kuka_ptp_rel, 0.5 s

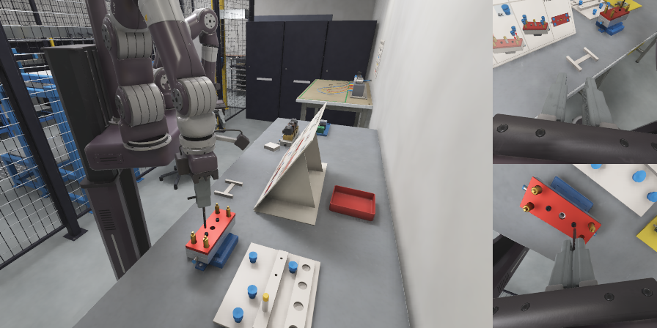R joints 57 1 31 116 -1 33 109, 217 -434 1028, -1 0 -100, 25 -97 0, 4. L joints 30 22 34 135 -102 -61 170, 276 94 1021, 20 -87 -45, -97 -23 0, 24. Torso joints 760. Base. Camera 247 -892 1353, 13 88 -47, 99 -14 0

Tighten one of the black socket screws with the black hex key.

R: PTP_REL {A1 0.08, A2 0.03, A3 -0.43, A4 -0.20, A5 0.52, A6 0.91, A7 -60.22}
R: GRIP(0.0)
